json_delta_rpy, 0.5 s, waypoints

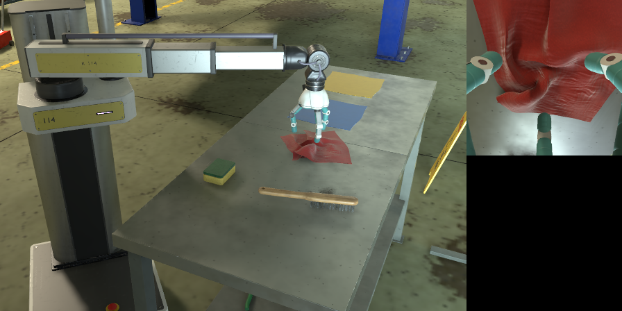R 306 754 60, 1 0 -100, 62 78 1, 94, tips 0 -56 147, 47 27 147, -47 27 147. Camera 1637 34 792, -83 28 -48, 32 95 0

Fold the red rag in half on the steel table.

{"arm": {"position": {"x": 0.0, "y": 0.1, "z": -14.1}, "rotation": {"roll": 0.0, "pitch": 0.0, "yaw": -0.1}, "grip": 0.63, "thumb": {"thumb_x": 0.0, "thumb_y": 3.0, "thumb_z": 0.0}, "index": {"index_x": -0.9, "index_y": -0.9, "index_z": -0.1}, "middle": {"middle_x": 1.5, "middle_y": -1.0, "middle_z": -0.1}}}
